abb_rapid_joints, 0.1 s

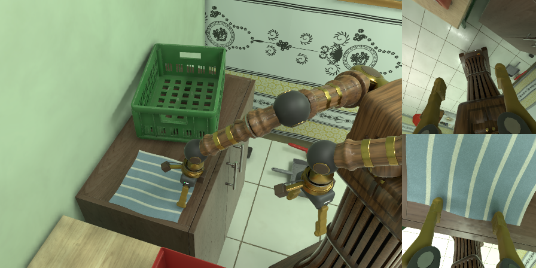R joints 110 -13 -32 71 43 -42 14, 594 -321 16, 12 -12 -99, -69 -72 0, 100. L joints 149 -2 41 97 -22 -59 49, 414 14 232, 0 0 -100, 0 -100 0, 100. Torso joints 395. Camera 860 368 1048, -29 -63 -72, -90 43 -1
T_ROB_R: MoveAbsJ [109.6,-12.8,-32.1,71.0,43.0,-41.8,13.7], vmax, fine, tool0;
T_ROB_R: g_MoveTo 100.0;
T_ROB_L: MoveAbsJ [148.9,-2.1,40.8,97.1,-22.5,-58.7,49.1], vmax, fine, tool0;
T_ROB_L: g_MoveTo 100.0;
Set_torso [395.0];

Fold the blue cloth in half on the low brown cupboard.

T_ROB_R: MoveAbsJ [111.2,-14.6,-30.5,75.3,44.0,-39.6,13.1], vmax, fine, tool0;
T_ROB_L: MoveAbsJ [148.8,-2.1,40.8,97.0,-22.5,-58.7,49.0], vmax, fine, tool0;
